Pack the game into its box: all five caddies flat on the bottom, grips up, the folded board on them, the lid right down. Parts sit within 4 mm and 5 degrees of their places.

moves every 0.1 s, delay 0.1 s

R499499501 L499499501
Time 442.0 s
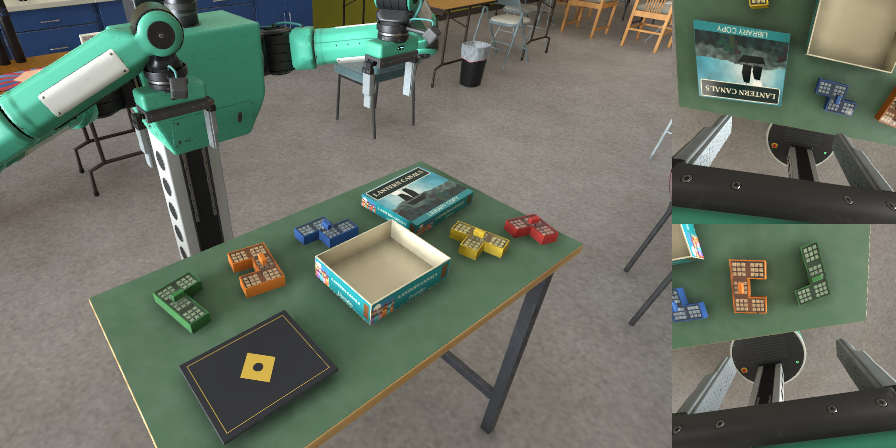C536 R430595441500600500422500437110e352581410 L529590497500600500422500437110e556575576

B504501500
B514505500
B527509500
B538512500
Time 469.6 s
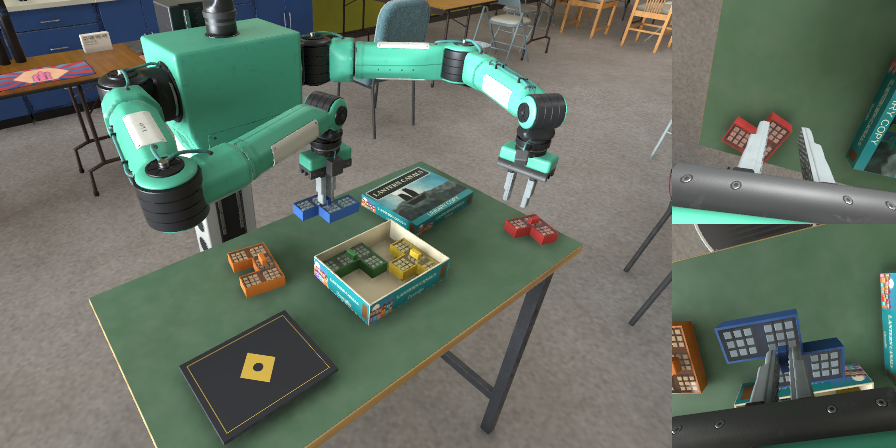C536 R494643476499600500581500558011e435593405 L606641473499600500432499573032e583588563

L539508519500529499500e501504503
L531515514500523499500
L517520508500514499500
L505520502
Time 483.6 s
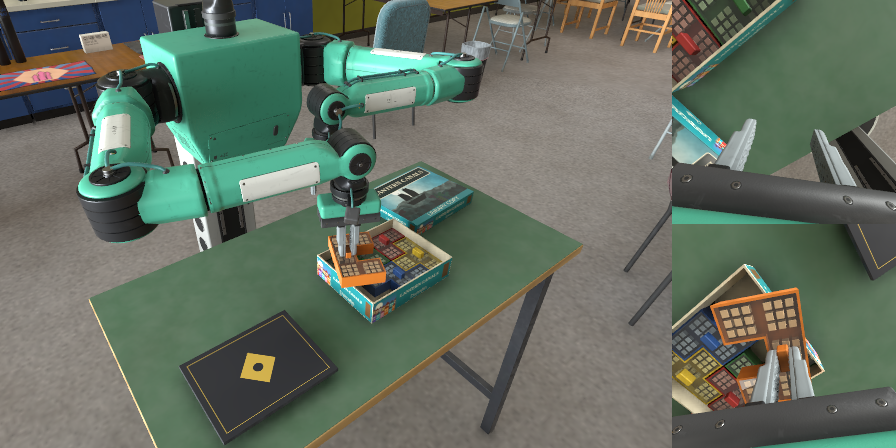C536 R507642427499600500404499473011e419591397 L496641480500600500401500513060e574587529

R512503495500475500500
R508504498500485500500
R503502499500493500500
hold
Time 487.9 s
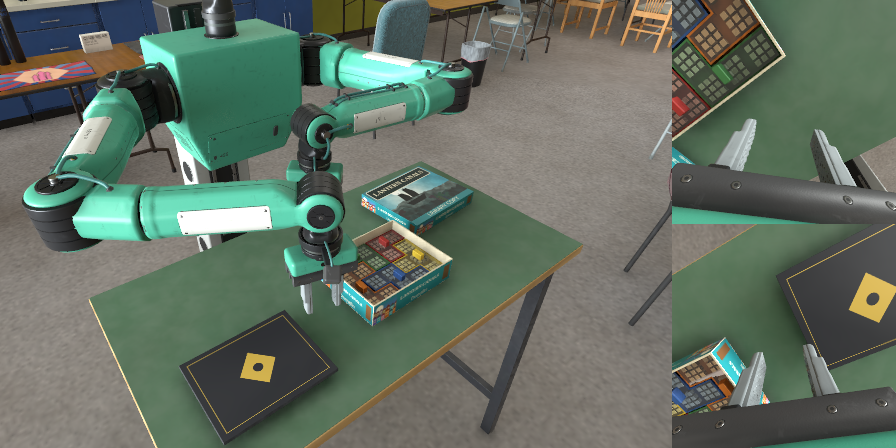C536 R492644391500600500406500465041e399592393 L488643454500600501401500513060e563588509

R467499459500513501500 L484504448
R466500460499513501505 L484504447
R466499459499513500500e478498500 L484503446
R467498458499514500505e482495500 L485503446
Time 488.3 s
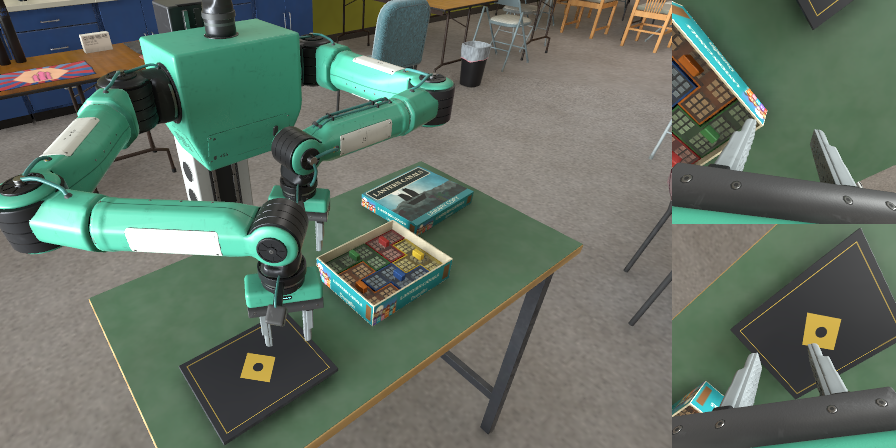C536 R479644372500600500401500483051e388592392 L482645432500600501401500513060e549589495

R468497458500514500500e487496500 L485506449
R470498459500513500504 L487511454
R472503461500512500500 L491514467
R475511466499510501500 L495517483e481508490
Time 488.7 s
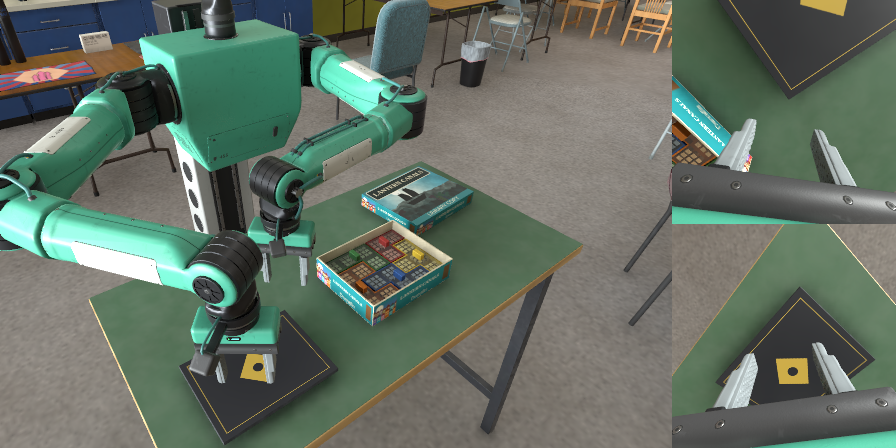C536 R465644354500600501400500503060e380591392 L475648410500600501401500513060e532591483

R484518480499506501500 L499512494
R494519494
R499512501
R500504501
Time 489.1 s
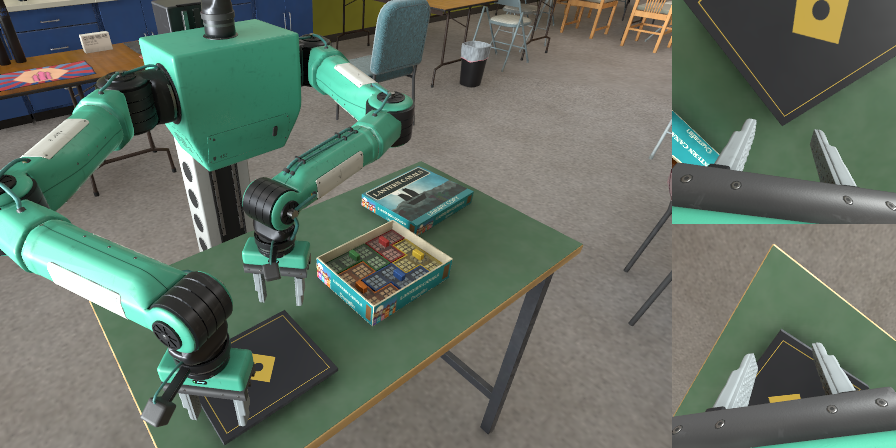C536 R458651344500600500401500513060e378593392 L474653405500600500401500513060e528593481

hold
hold
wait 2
R501498502 L501499502
R501497503
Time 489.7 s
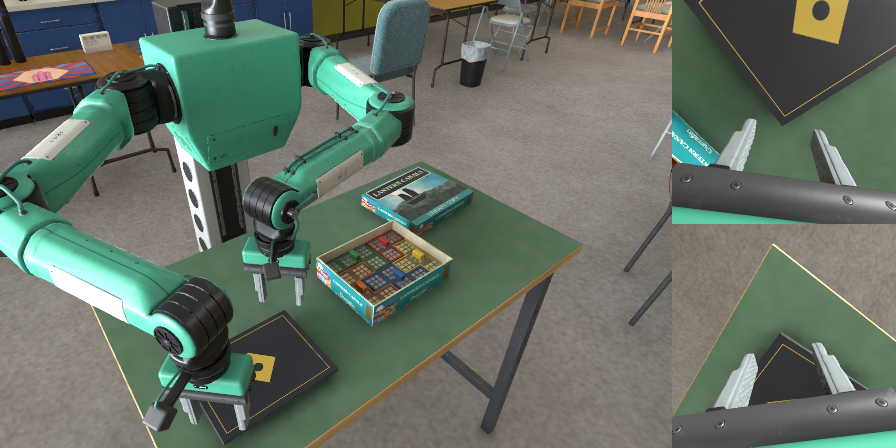C536 R458652344500600500401500513060e378594392 L474653405500600500401500513060e528593481

hold
hold
R500499501
hold
R500504501 L500504502
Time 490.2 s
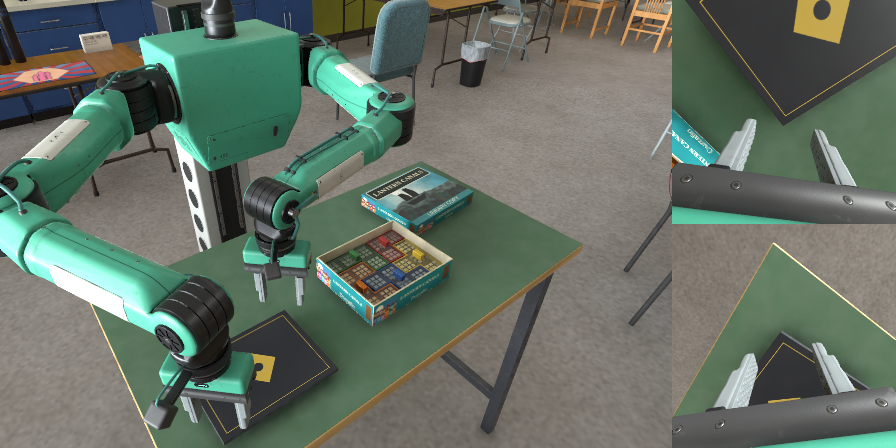C536 R458652344500600500401500513060e378594392 L474653405500600500401500513060e528593481

R500514500 L500512502
R500521500500500500495 L500519502500500500495
R500522500 L500521502
R500518501 L499518502
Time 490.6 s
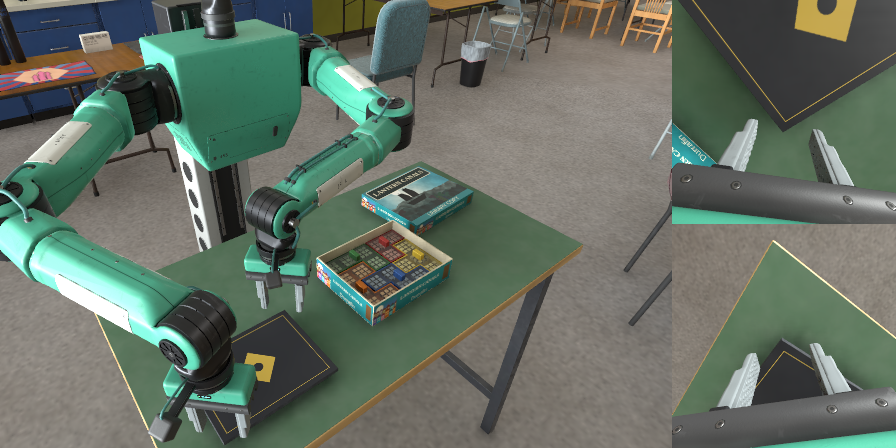C536 R458659343500600500401500513055e379596393 L474659405500600500401500513055e528596481

R500511502 L499511503
R500505502 L500505503
L500501502
L500500501
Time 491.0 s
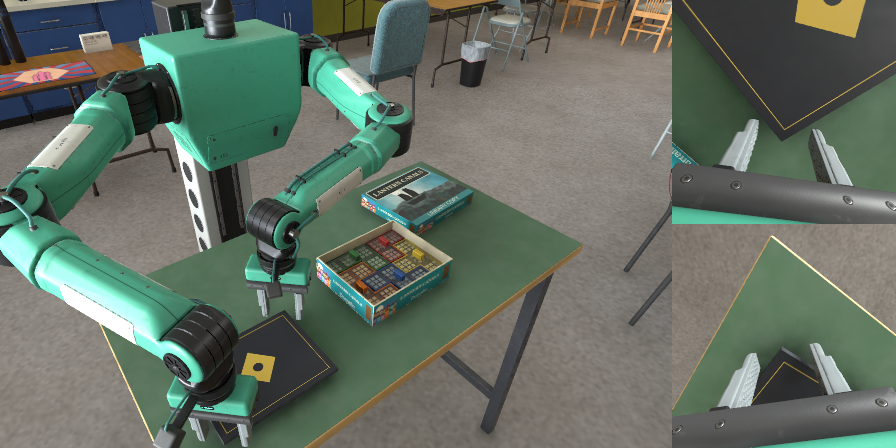C536 R458663343500600500401500513055e379599393 L474663406500600500401500513055e528600481

R500499501500500500475 L500499501500500500475
hold
hold
hold
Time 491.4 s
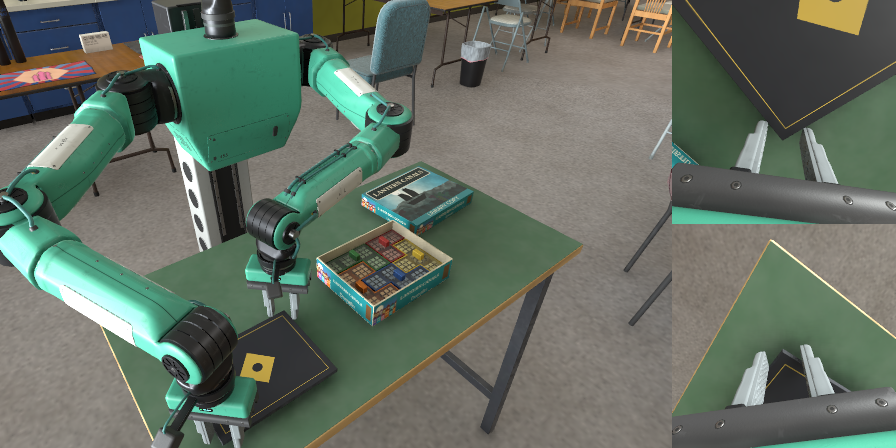C536 R458663343500600500401500513035e379599393 L474664406500600501401500513035e528600481

hold
R502498506500500500495 L499499498
R502497507 L499497498499500501495
R502492507 L499491497
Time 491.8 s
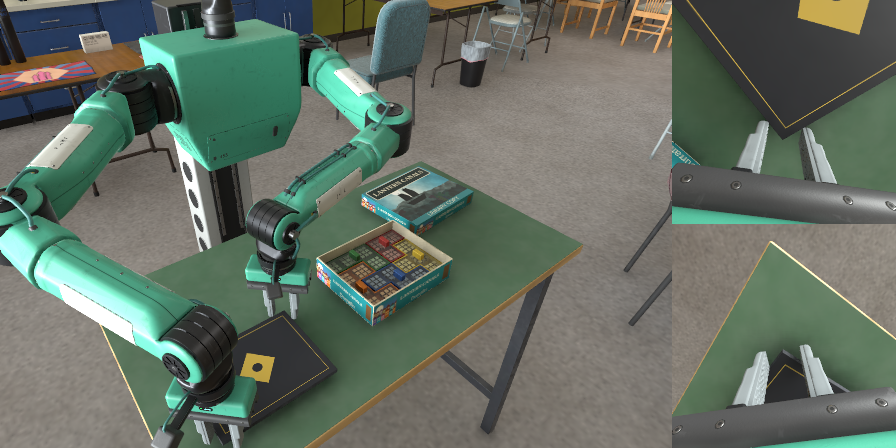C536 R458663343499600498401500513035e379599393 L474664406500600502401500513034e527600481

R503485506 L499483497
R503476506 L499474497e499485498
R502470507 L499470498
R502471507 L499471498
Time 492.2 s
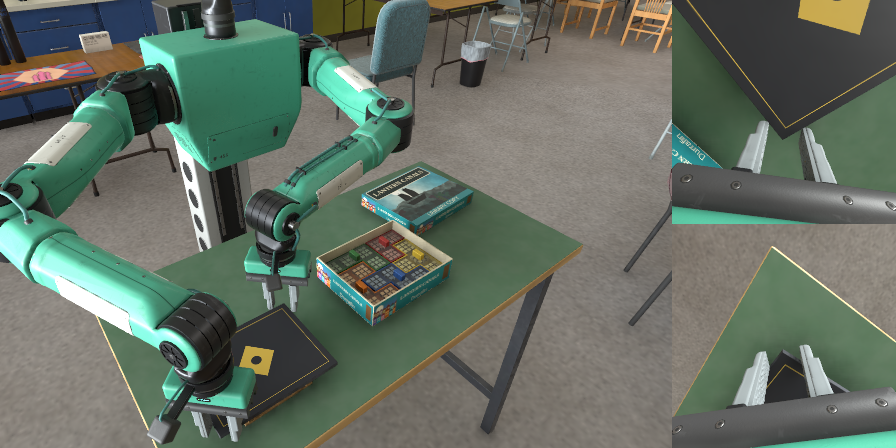C536 R458657342499600498401499513034e379597393 L474657406500600502401500513034e528597481

R503478507 L499477498
R503487506 L499486498
L499493498
hold
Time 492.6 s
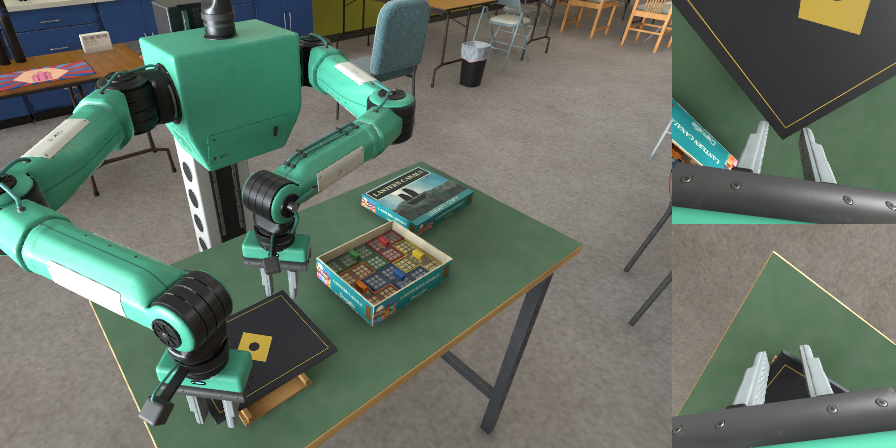C536 R458650343499600498401499514034e378593392 L474650406500600502401500513034e528592481

hold
R509498513 L504498505
R516499521 L511499512
R524499529 L519499521
R530498535 L525499526e533500521
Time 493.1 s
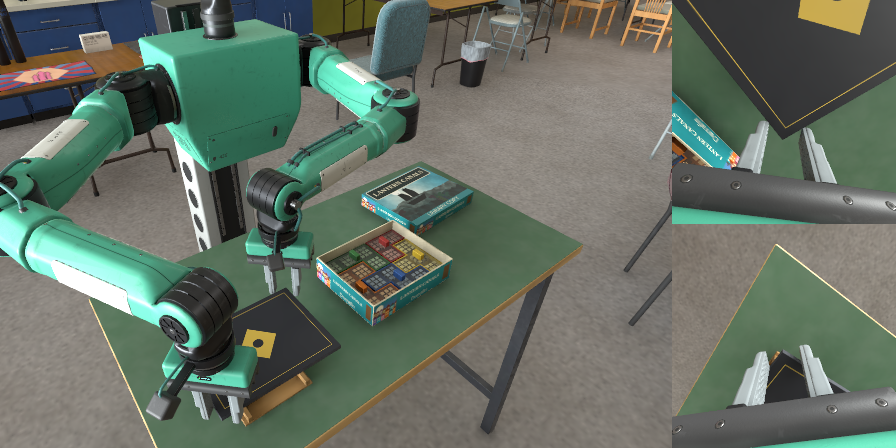C536 R459650344499600498401500514034e379593392 L476650408500600502401500513034e532592483

R534498539502499499500 L529499530498500501500e536499524
R536499541 L530499533e536499526
R537501542e525506500 L530500534
R537497542502499499500 L531498533498499501500
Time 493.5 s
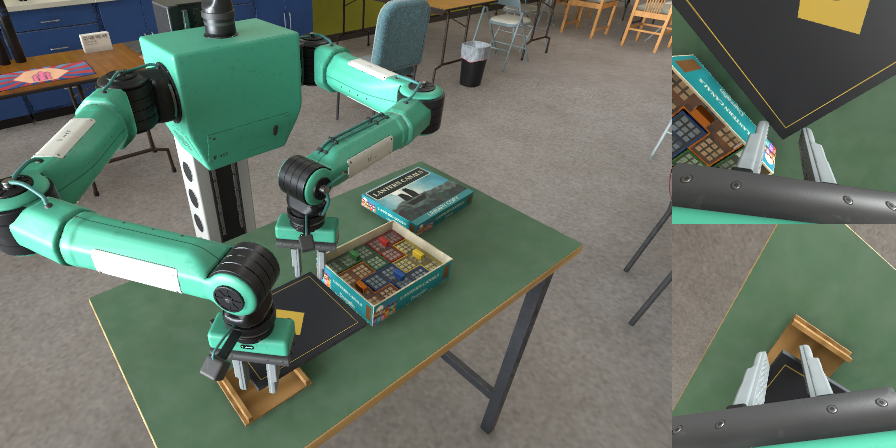C536 R471650356499600498401500514034e385594392 L487651420500600501401500513034e547592493

R536497543 L532498534
R535500544 L531500535
R536499543502498499500 L532499533
R536500542 L532499532
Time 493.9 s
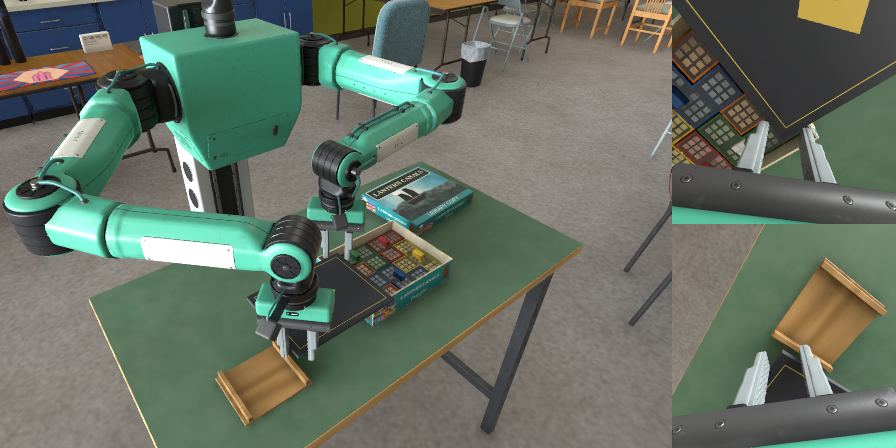C536 R486650373499600498401500513034e395594393 L502651437500600501401500512034e561591508

R536500543 L532498531
R537501544 L532498531499499500500
R538500544 L533498531
R538500544 L532498531e520498543
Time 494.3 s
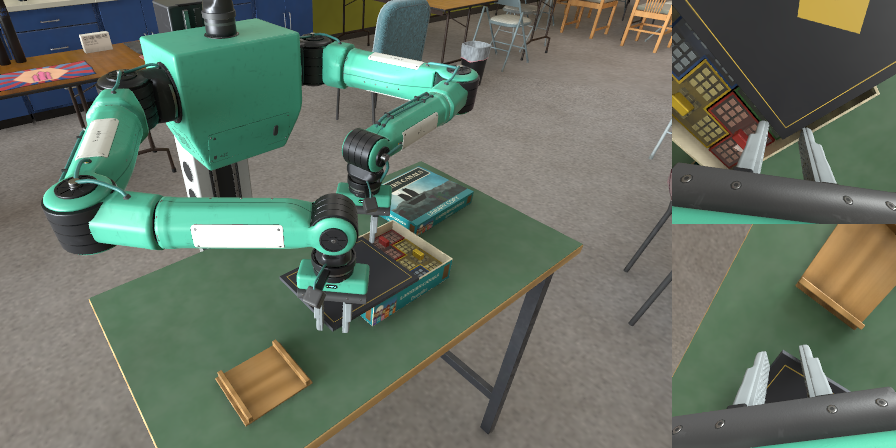C536 R500650388499600498401500512033e407595394 L516652451500600502401500512034e572592524

R535499542 L529499529e517499542
R531499538 L525499526e513499537
R524499531 L519498519
R517500524503499499500 L513498512
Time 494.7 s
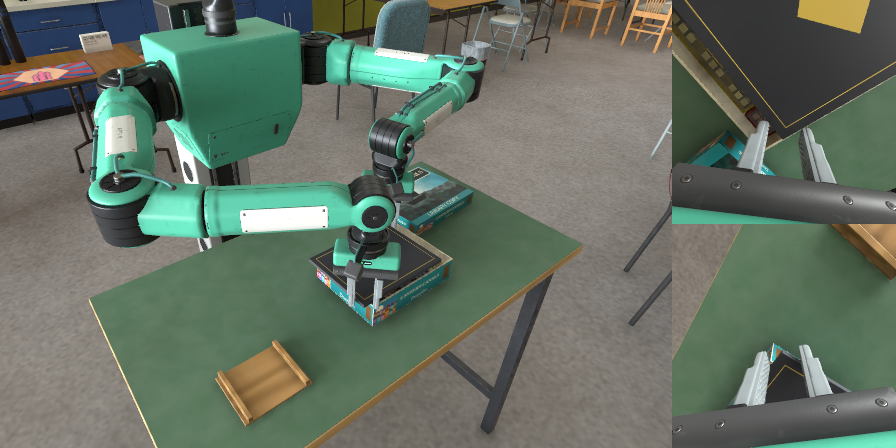C536 R514651401499600497401500512033e421595398 L529652465500600502401500511034e579591542

R510498515 L505496504
R505499510502499499500
hold
hold
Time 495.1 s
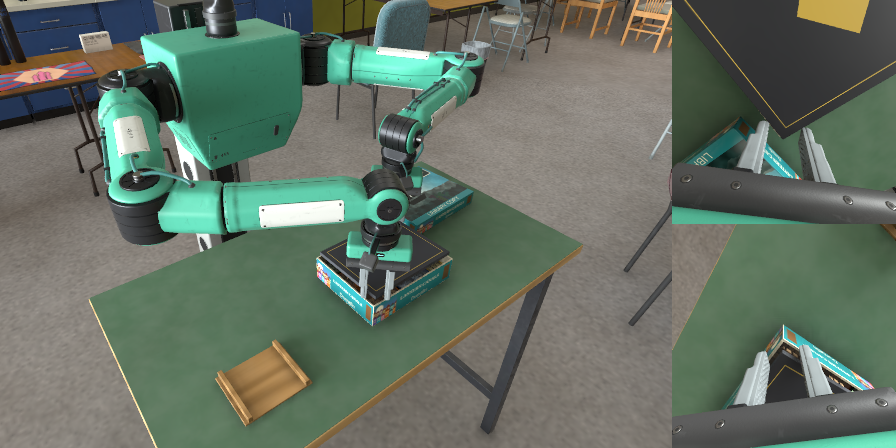C536 R519651406499600498401499511033e426595400 L533652470500600502401500511033e581591548

R500501507503501499500 L499499495
R499503507 L500501494498502501500
R500505507503501499500 L500503495
R501505507 L499504496
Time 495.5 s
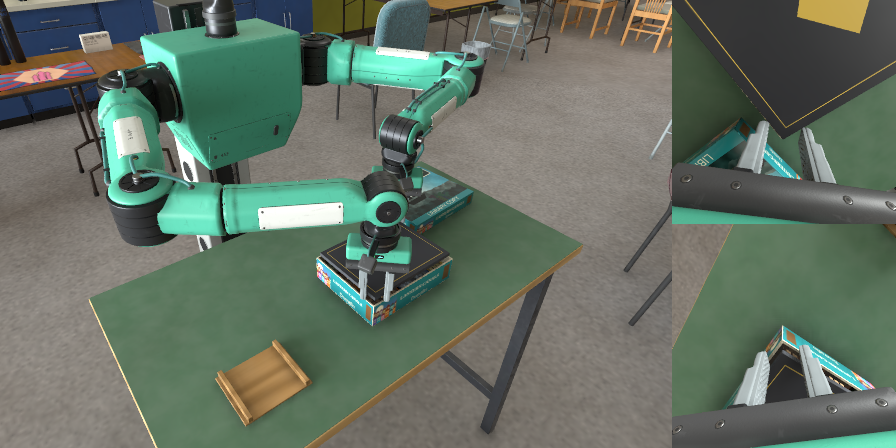C536 R518652406499600499401499513033e425596400 L534653470500600503401500512033e581592548

R501504507 L498503496498500500500
R500502507 L497502496
R500501507 L497500496
hold
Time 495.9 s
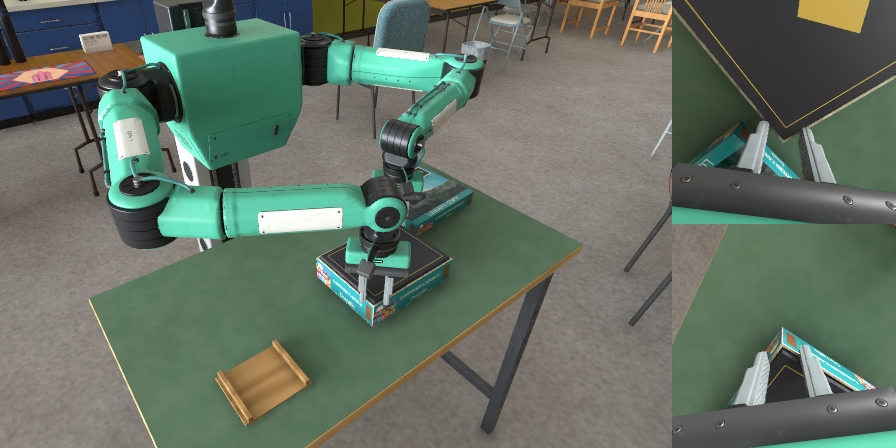C536 R518654406500600499401500513033e425597400 L534655470500600503401500512033e581593548

R501499507
hold
R501498507502499500517 L497500496498500501517
hold
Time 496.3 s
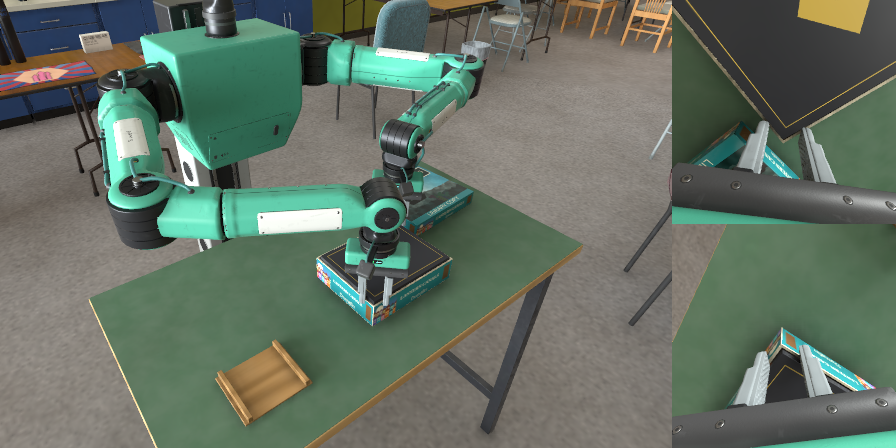C536 R518655406500600499401500513035e425597400 L534655470500600503401500512035e581593548

hold
hold
R499498500 L499498501
R501488504 L500489504499500500500
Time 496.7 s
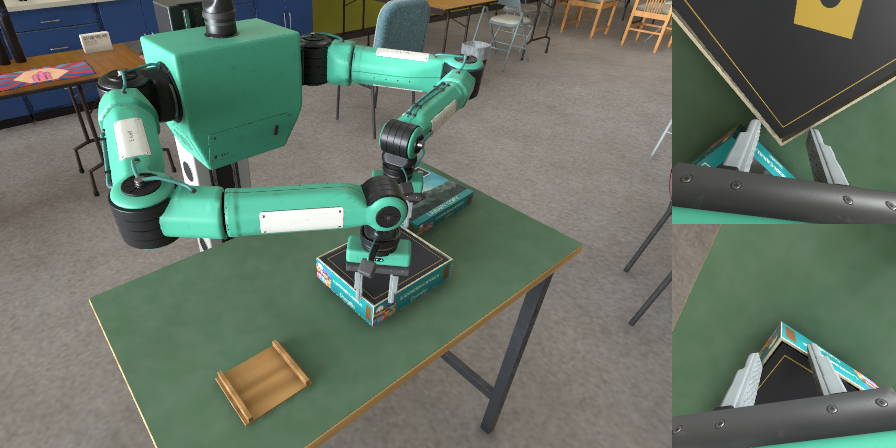C536 R519654408500600501401500512050e426598401 L534655469500600501401500512050e581593548

R504478511499500500500 L503479510
R511479527498499500505 L508478525499500500504
R519487542499499500503 L514484539499499500503
R523495551500499500500 L517492548e506495552
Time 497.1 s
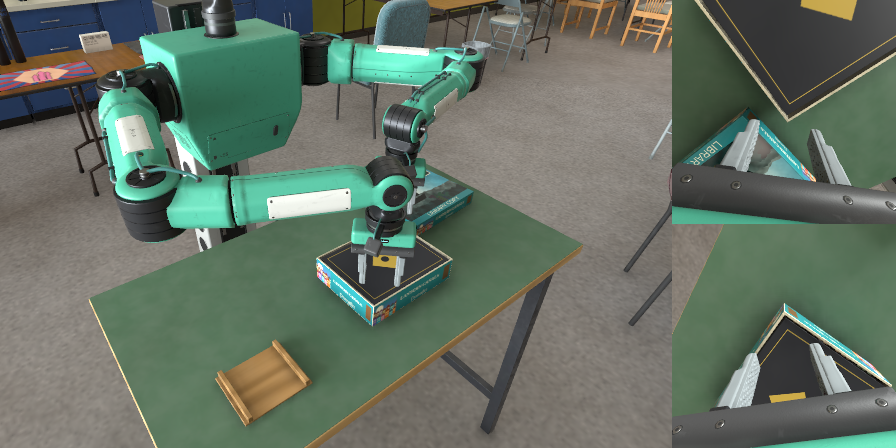C536 R522648415500600500401500512055e429594402 L536648476500600500401500512054e582590554

R524498553500499500500 L518496551500499500500e503496556
R522500552500498500500 L517498552501499500500e499499558
R521500551500498499503 L517499552501498500500e496501560
R520500551 L517500552501498500505e491501562
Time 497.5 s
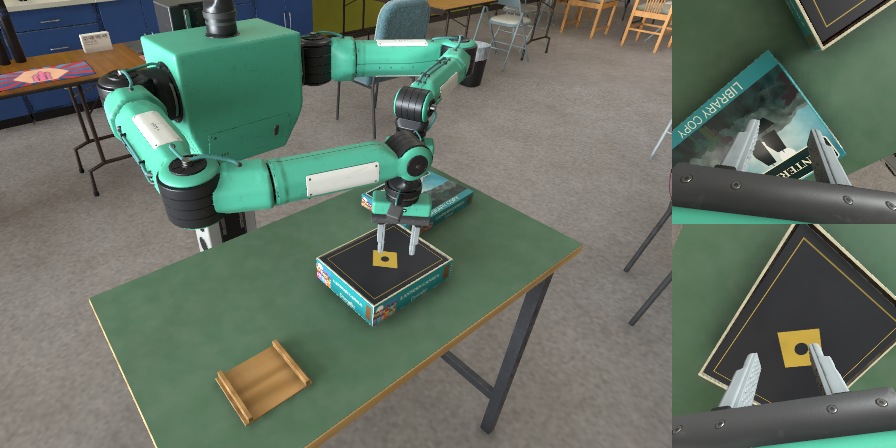C536 R532647437499600499400499509055e442594409 L544646497500600500401500510053e583589578

R521500551501499500500 L517500552501499500504e487501563
R522499551501498500500 L517500552500499500500e482500562
R523499551500498500503 L517500551
R522500550 L516499550501499500500
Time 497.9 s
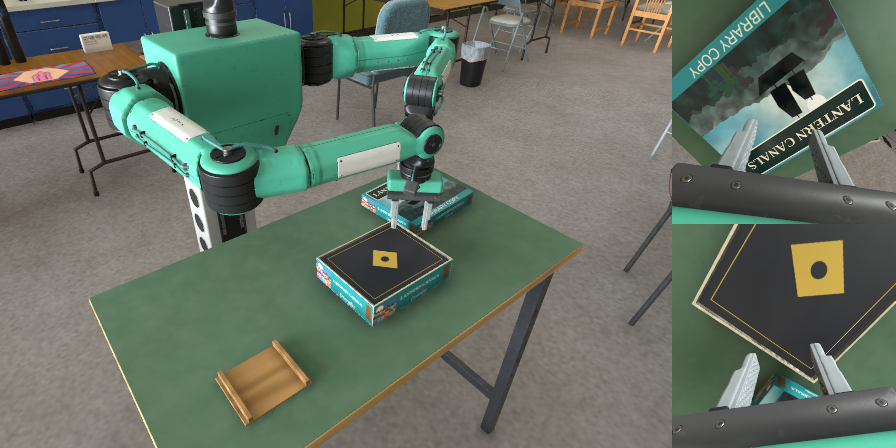C536 R542647459499600500400499507059e455595419 L552647519500600499400500508057e577589606

R520502547500499499500 L516500550501498500500
R514510533 L515502549
R507515518 L515504545500499499505
R501511506 L510510532
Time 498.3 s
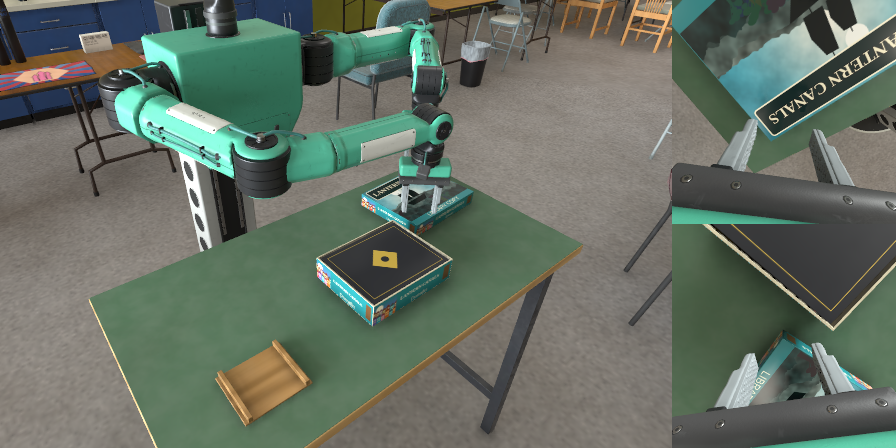C536 R550650476500600500400500506059e466595432 L559648540499600499400499506057e564589631

R499504500 L505514518
L501510507
hold
hold
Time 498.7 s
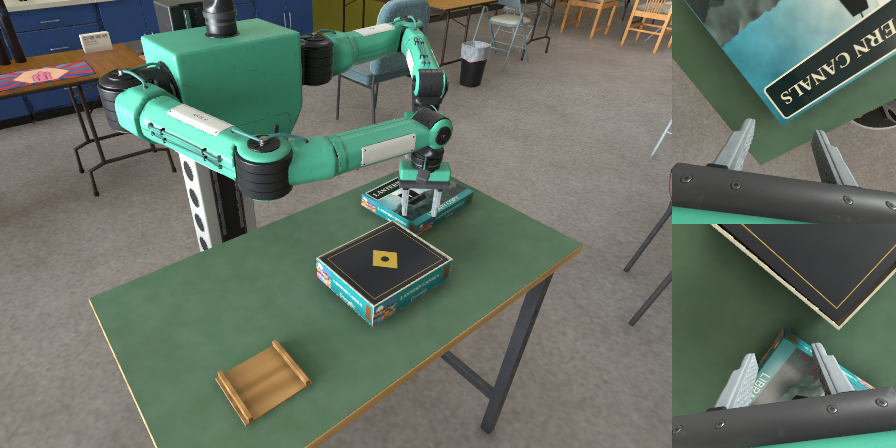C536 R550653476500600500400500506059e467597433 L561652547500600500400500506062e556589640

hold
L499499500500499500503
hold
L499499500500500500494
hold
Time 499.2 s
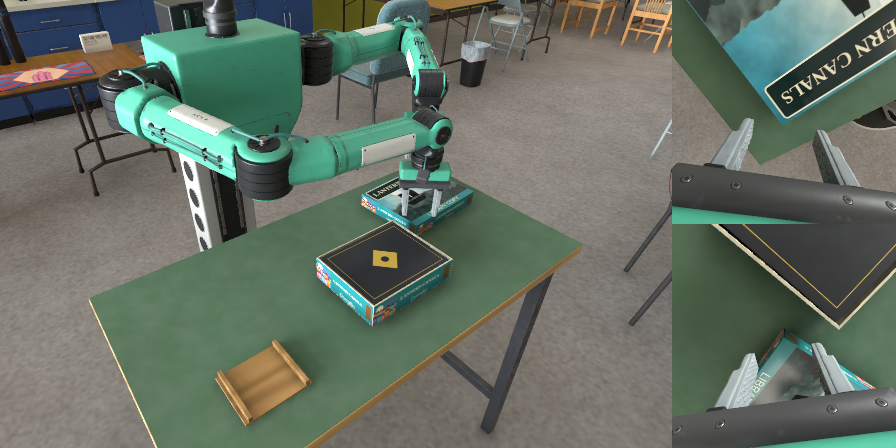C536 R550653476500600500400500506059e467597433 L561652547500600500400500505065e556589640

hold
hold
L498499500
R497499499 L497499499
L497499498
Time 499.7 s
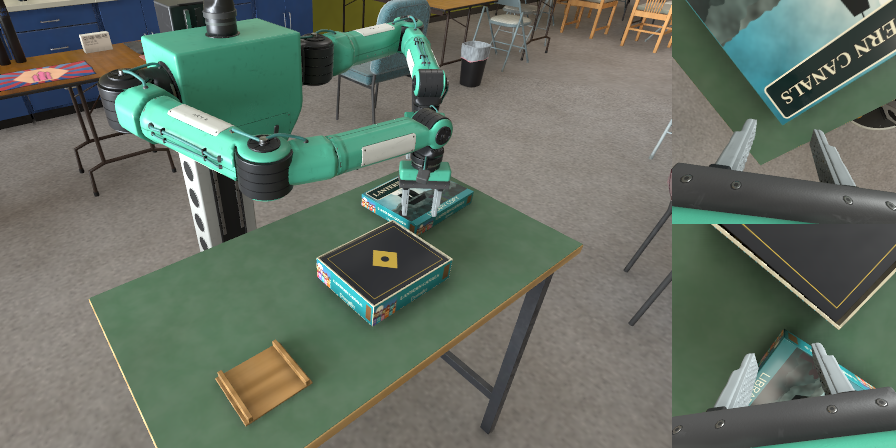C536 R550653476500600500400500506059e467597433 L561652547500600500400500505059e556589640

hold
hold
hold
R497510500 L499509500
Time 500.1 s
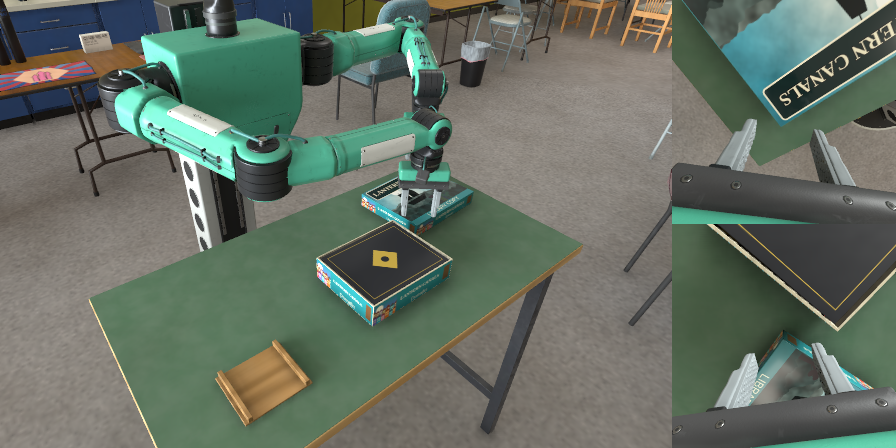C536 R549653476500600500400500506059e467597433 L561652547500600500400500506059e556589639

R497520500500500500496 L499520499500500500496
R498525500 L499525499
R499522501 L500523499
R499516501 L500516500
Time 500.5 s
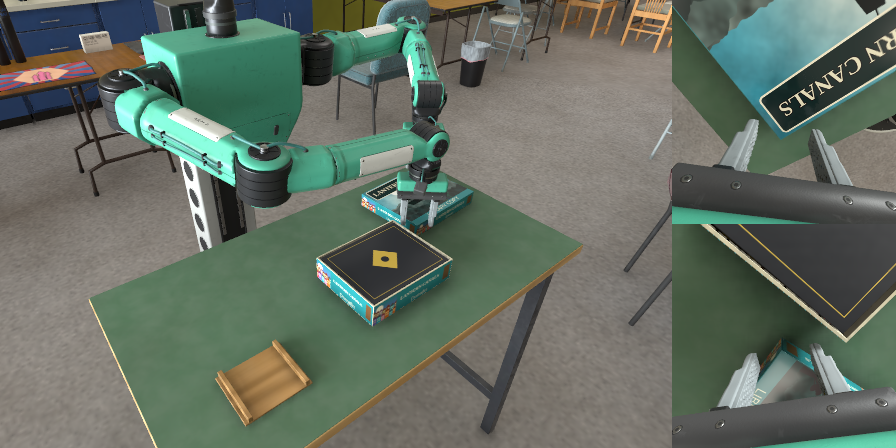C536 R549661476500600500400500506055e466601433 L561661546499600500400499506055e558589638

R499508501 L499508500
L498503500
R498500500 L498500500
hold
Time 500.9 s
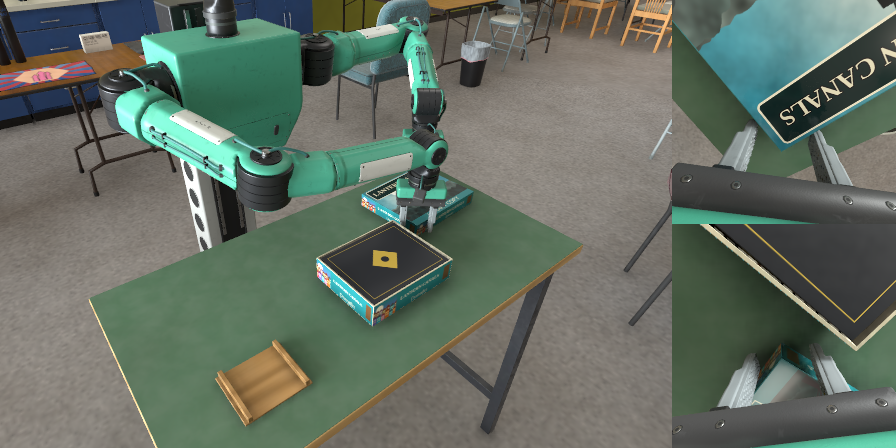C536 R549664476500600500400500506055e466603434 L561665546499600500400500506055e559589637

R499499500500500500477 L499498500500501500477
hold
hold
hold
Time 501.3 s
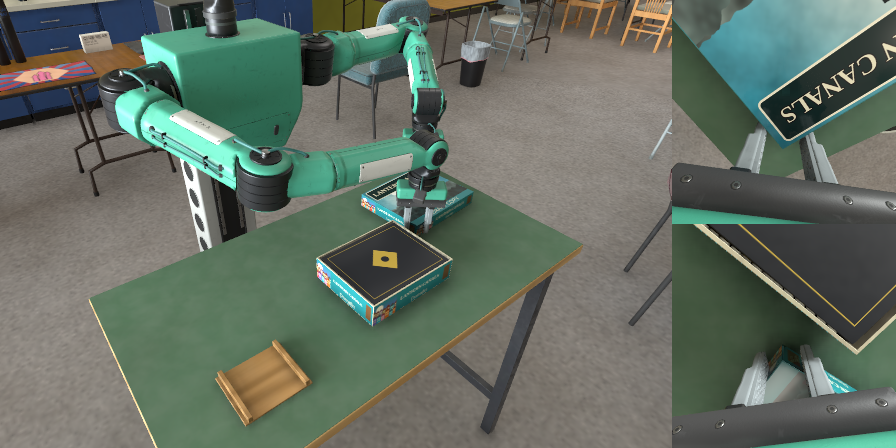C536 R549665475500600500400500506036e466603434 L561664547499600500400499506035e558589637

hold
R499499504500500500496 L498499498500500500497
R499497504 L498497497500500500497
R499490506 L498489497499500500497
R499480506 L499479497499500500497
R499468507 L498469497499500499497
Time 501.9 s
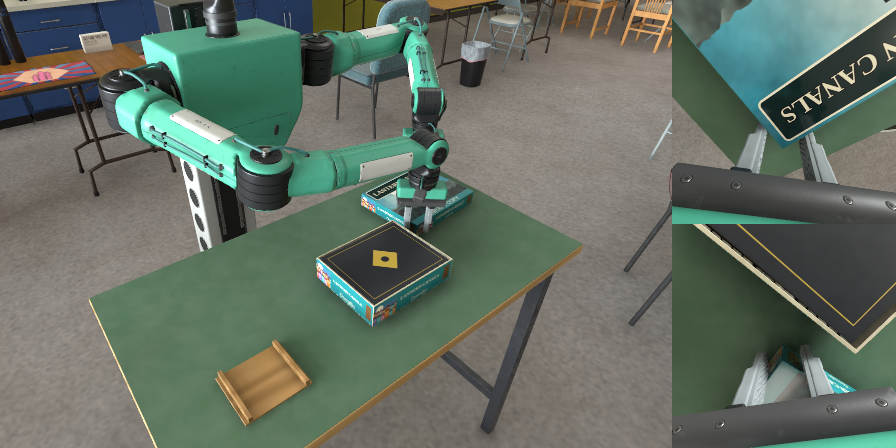C536 R549664475499600499400499507035e466602434 L561664547499600501400499506035e558589637

R499463506 L497464497
R499465506 L497466497
R499472505 L497473497
R499483505 L498484496
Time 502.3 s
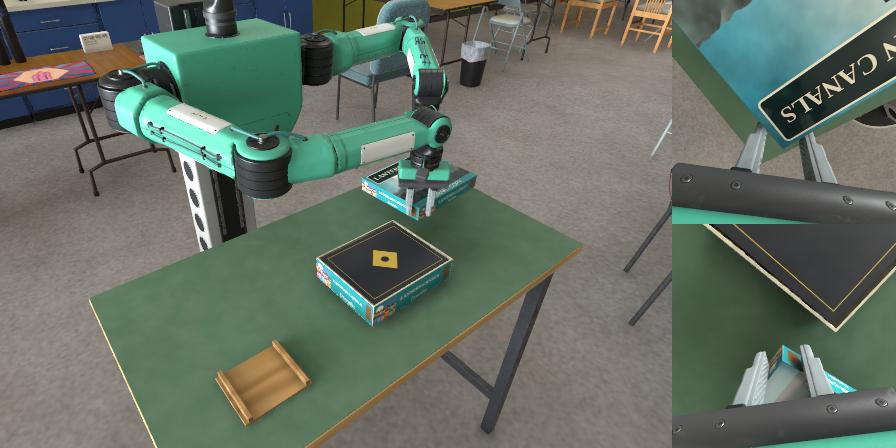C536 R549650475500600498400500506035e467595433 L561650547500600501400500506035e557588639

L498493496
hold
L498498497499500500500
R498498505 L497498496
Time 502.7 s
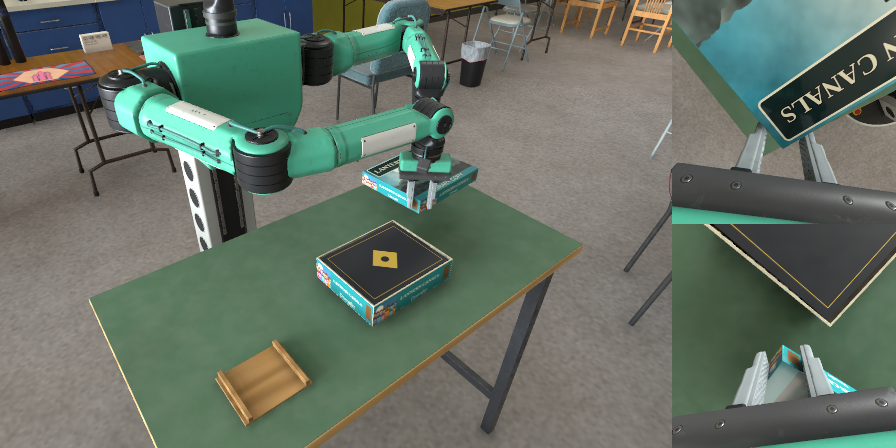C536 R549647475500600499400500507035e467593433 L561647547500600501400500506035e557588639

R495499497 L495498488
R491500487 L491499479
R487501477502500499500 L487500468499501500500
R483500469 L484501460
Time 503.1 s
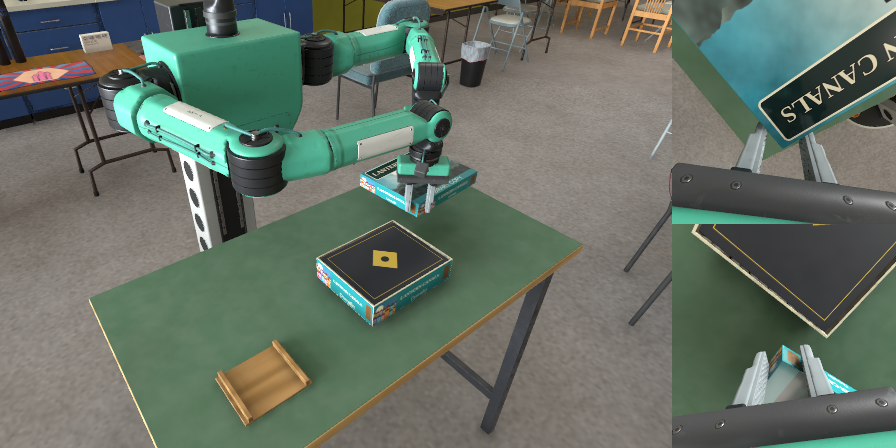C536 R547647470500600499400500507035e465593430 L559647542500600501400500506035e560589635

R480499464501501500500 L482501455499502500500e533502451
R479499462501501500500 L480500452
R479499461501501500500 L480498451
R478500460501501500500 L480498451498502500500
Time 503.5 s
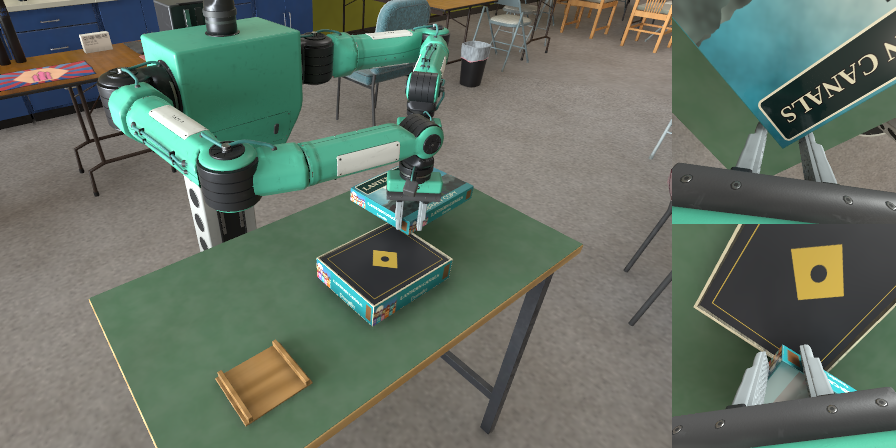C536 R539648453500600499400500508035e454593419 L552648524500600501400500507035e573590616

R478497459500501500500 L480498451
R478494459499501500500 L480498451497502501500e516495443
R479492459498501500500 L480498451496502501500e512492445
R479492459498501500500 L480498451496502500500
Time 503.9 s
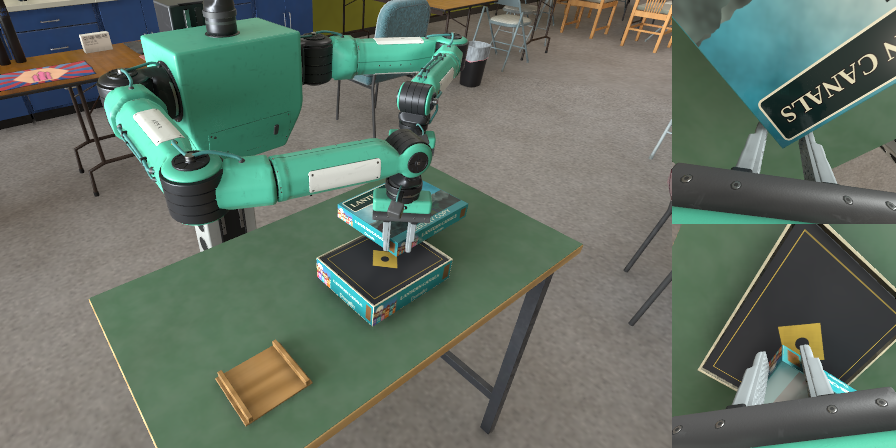C536 R531647434500600498401500510035e443593409 L545648505499600500400499510034e581590593

R479493459498501501500 L480499451496501500500
R480494460498501501500 L481500451496501501500
R481494463 L483499454496502501500
R483494468499501500500 L485498459
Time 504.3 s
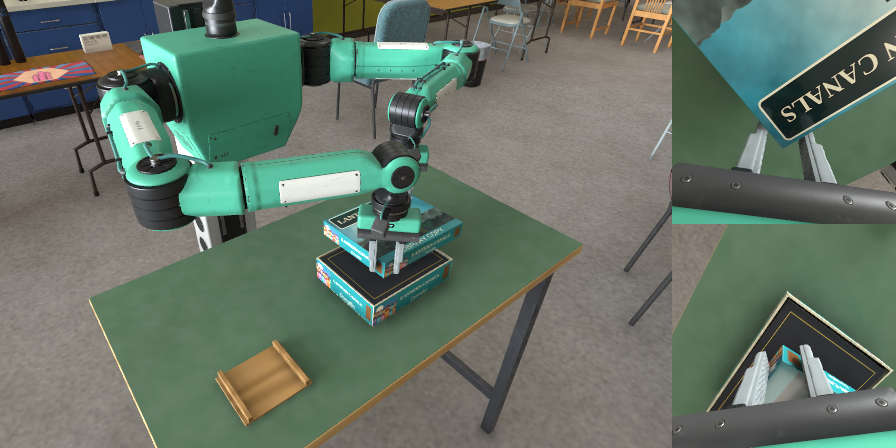C536 R522644415498600494401499512035e432591403 L538648486499600496401499511034e584590571

R487493477498501500500 L487498468496501500500
R491493485498500500500 L490498476496500501500e498498479
R496494495499500500500 L494498487
R499497502 L497498493
